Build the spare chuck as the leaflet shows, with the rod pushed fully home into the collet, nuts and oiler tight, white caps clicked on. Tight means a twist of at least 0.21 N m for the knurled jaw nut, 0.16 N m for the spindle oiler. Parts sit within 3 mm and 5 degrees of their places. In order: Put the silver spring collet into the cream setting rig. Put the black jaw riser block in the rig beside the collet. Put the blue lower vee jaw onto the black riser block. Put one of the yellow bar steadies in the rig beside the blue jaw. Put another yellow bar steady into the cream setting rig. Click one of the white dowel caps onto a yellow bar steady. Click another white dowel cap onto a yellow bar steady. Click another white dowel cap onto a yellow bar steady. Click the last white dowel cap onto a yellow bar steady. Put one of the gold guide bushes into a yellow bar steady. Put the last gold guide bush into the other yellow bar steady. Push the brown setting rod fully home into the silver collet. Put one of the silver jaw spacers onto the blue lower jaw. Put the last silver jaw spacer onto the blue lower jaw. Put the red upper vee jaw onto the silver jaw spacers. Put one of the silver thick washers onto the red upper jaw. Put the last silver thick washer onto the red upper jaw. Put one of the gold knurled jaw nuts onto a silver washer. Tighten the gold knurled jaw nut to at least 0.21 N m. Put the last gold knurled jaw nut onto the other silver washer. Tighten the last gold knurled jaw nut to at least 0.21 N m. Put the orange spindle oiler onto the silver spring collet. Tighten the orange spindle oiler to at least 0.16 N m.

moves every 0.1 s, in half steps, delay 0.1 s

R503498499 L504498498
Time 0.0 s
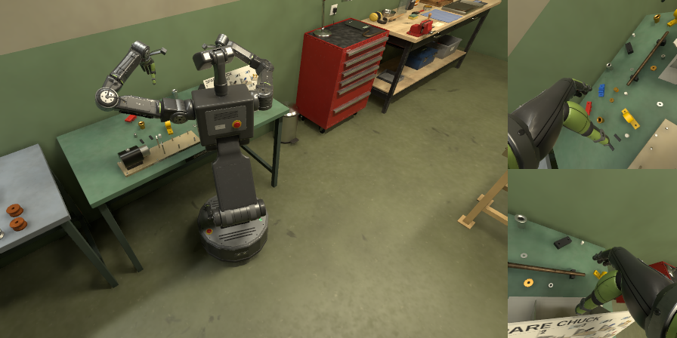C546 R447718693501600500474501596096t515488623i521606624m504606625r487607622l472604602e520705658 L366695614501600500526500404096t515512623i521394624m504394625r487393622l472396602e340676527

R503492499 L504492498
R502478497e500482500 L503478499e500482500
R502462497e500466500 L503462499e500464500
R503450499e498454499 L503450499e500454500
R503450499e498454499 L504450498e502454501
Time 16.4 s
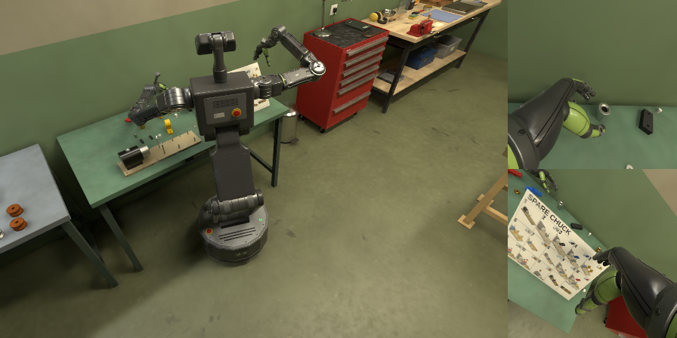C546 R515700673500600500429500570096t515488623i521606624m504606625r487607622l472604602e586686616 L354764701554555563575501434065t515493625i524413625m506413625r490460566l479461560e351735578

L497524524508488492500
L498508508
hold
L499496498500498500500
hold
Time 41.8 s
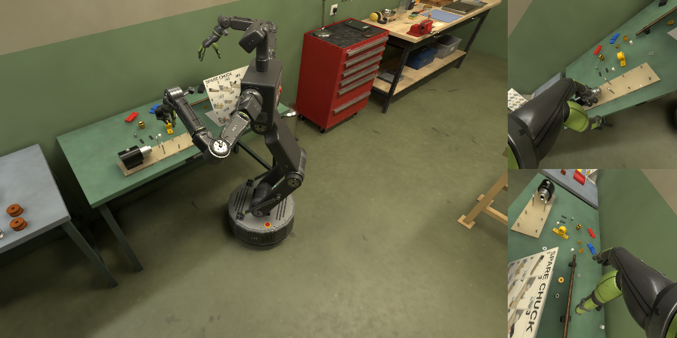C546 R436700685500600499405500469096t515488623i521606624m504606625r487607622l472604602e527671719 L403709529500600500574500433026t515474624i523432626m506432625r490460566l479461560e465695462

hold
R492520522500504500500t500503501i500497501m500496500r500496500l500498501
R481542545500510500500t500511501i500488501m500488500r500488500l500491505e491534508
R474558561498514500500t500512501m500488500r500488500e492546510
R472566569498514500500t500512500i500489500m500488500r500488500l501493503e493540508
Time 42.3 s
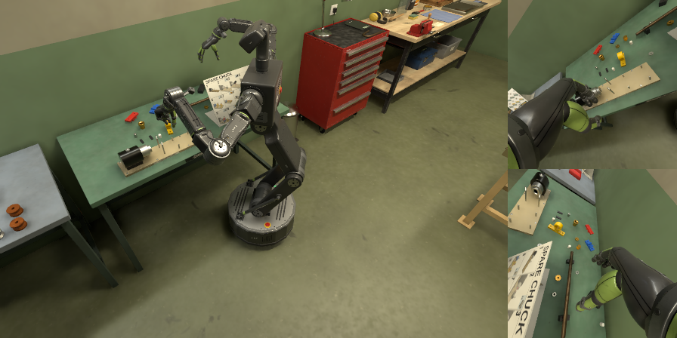C546 R432708693500600499403500475082t515498625i521595626m504596625r488596622l472597606e526677720 L403709529500600500574500433026t515474624i523432626m506432625r490460566l479461560e465695462

R470568572498514500500t500511500i500490500m500489500r500489500l501490503e493530506
R470568570498514500500t500504500i500498500m500499500r500494500l500494502e489524504
R471570567500514500500t500514500i500492500m500496500r500496500l499497500e484518503
R471572565500514500500t500503500i500499500m500499500l499501499e484516503
R470572563498514502500t500512500i500493500m500495500e474510501
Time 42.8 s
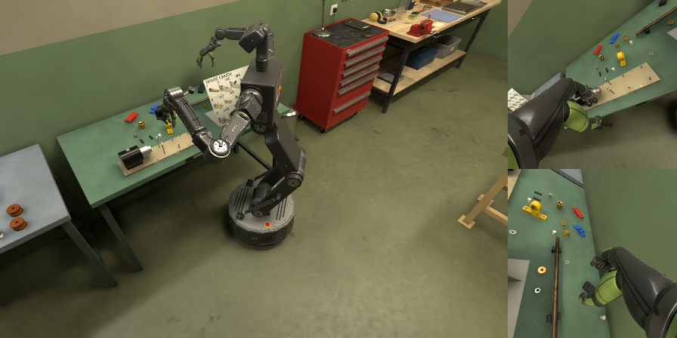C546 R423728713501600497401501488058t515513625i521584626m504587625r488586622l473584611e522683721 L403709529500600500574500433026t515474624i523432626m506432625r490460566l479461560e465694462

R470574562498514502500t500497500i500500499e469504500
R470574562500512502500m500498500e465510501
R472576559498512500500i500502500
R471580557498512500500
R469580556498512502500
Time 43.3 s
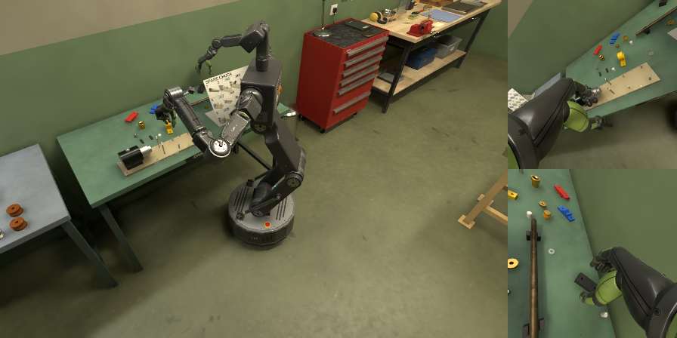C546 R415750730501600494400501500059t515510625i521584625m504584625r488585622l473583611e511685721 L403709529500600500574500433026t515474624i523432626m506432625r490460566l479461560e466694462

R471578555498512502500
R472574553500512502500
R475562544500510502500
R480548533500508502500
R490524519
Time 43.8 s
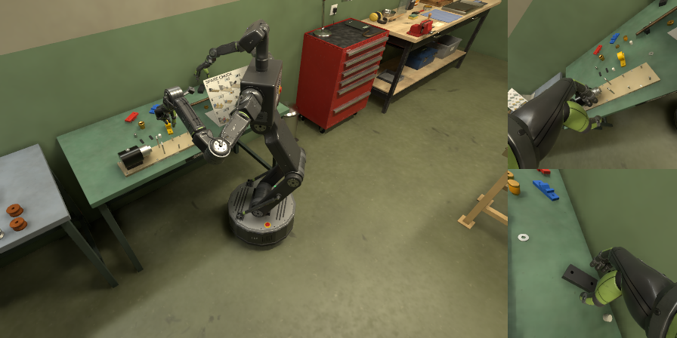C546 R408770743500600493400500510059t515510625i521584625m504584625r488585622l473583611e497694718 L403709529500600499574500433026t515474624i523432626m506432625r490460566l479461560e466694462

R497504505500502502500
hold
hold
hold
hold
R492524491500498498500
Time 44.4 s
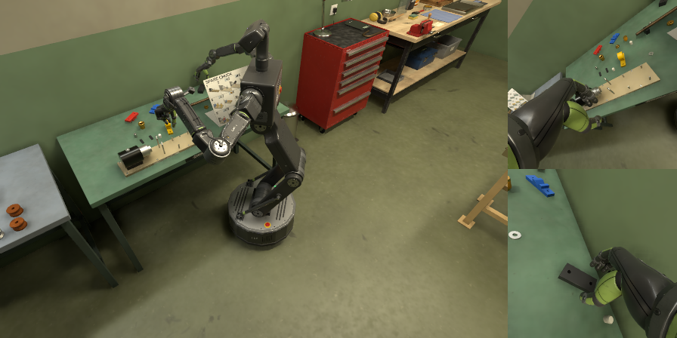C546 R408770744499600493401500511059t515510625i521584625m504584625r488585622l473583611e496694718 L403709529500600500574500433026t515474624i523432626m506432625r490460566l479461560e466694462

R485550485
R489558486500498500500e468530486
R496548493
R502526498
R504506497
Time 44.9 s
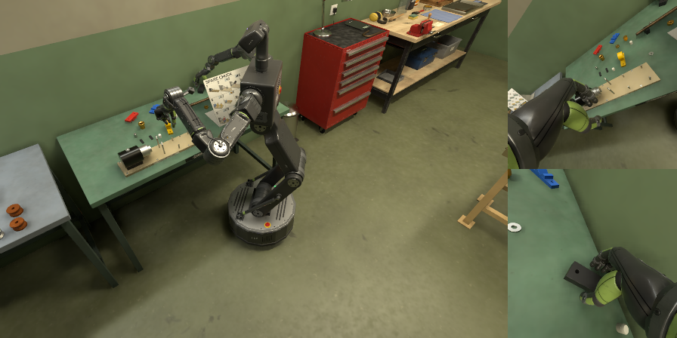C546 R405783742500600493400501509059t515510625i521584625m504584625r488585622l473583611e490701715 L403709529500600500574500433026t515474624i523432626m506432625r490460566l479461560e465695462

hold
Rt500505500i500495500m500495500r500495500l499502498
hold
Ri500495500m500495500r500495500
Rt500504500i500495500m500495500r500495500l500497500
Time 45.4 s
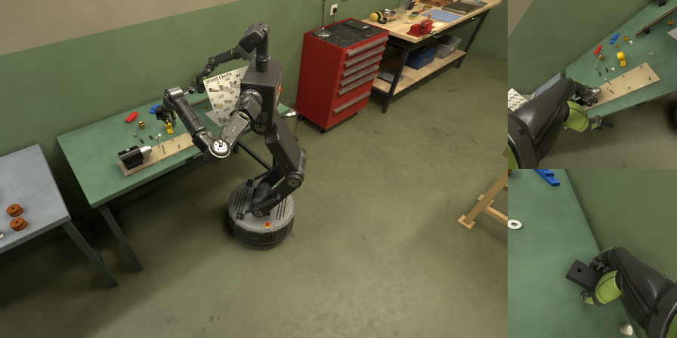C546 R405783742500600493400500509051t515514625i521580625m504580625r488581622l473585609e490701715 L403709529500600500574500433026t515474624i523432626m506432625r490460566l479461560e465695462

R502498500t500504500i500495500m500495500r500495500l500494500
Rt500504500i500495500m500495500r500495500
Rt500504500i500495500m500495500r500495500l500495500
Rt500504500i500499500m500499500r500495500l500495500
Rt500504500i500501500r500499500l500495500
